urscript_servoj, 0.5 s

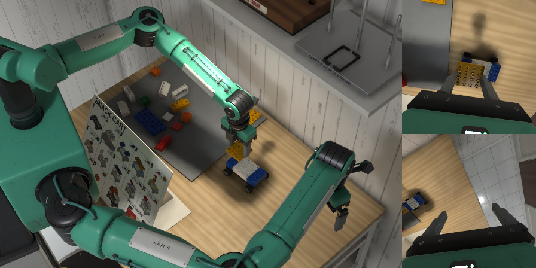R joints 97 55 -93 83 -87 92 -152, 655 -414 320, 0 0 -100, 0 -100 0, 110. L joints 87 12 -109 79 91 -69 87, 620 -1 119, 0 0 -100, 33 -94 0, 57. Torso joints 727. Base. Camera 116 -1002 1580, 22 59 -78, 90 -42 -6
servoj([1.6876, 0.9630, -1.6312, 1.4513, -1.5113, 1.6136, -2.6539]) # right
rq_move(0) # right
servoj([1.5148, 0.2077, -1.9109, 1.3771, 1.5850, -1.2120, 1.5098]) # left
rq_move(124) # left
set_torso([0.727])
set_base([0.000, 0.000, 0.0000])

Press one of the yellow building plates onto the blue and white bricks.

servoj([1.6884, 0.9625, -1.6313, 1.4510, -1.5107, 1.6130, -2.6538]) # right
servoj([1.4587, 0.1811, -1.9219, 1.3330, 1.5462, -1.1774, 1.5097]) # left
rq_move(147) # left
set_base([0.000, 0.000, -0.0002])
